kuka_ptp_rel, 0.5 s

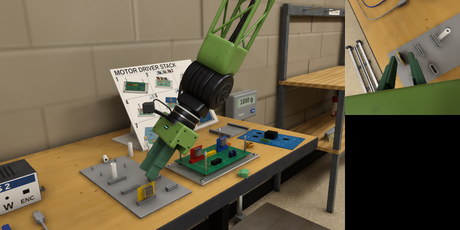R joints -17 51 102 -61 -18 -146, 951 346 869, 46 43 -77, 73 -68 6, 29. Torso joints 662. Base. Camera 649 840 1157, 41 -88 -26, -91 -41 -5

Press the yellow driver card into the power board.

PTP_REL {A1 3.95, A2 2.55, A3 -0.95, A4 -13.13, A5 -17.47, A6 -0.74}
